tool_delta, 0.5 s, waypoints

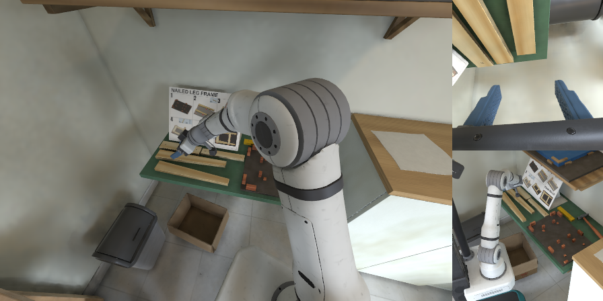R -204 511 482, -68 71 18, -27 0 -96, 70. Base. Head 29 47. Camera 1508, 0 73 68, 100 0 0

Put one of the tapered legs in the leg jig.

R623496602500500500500 B500500500 E501500
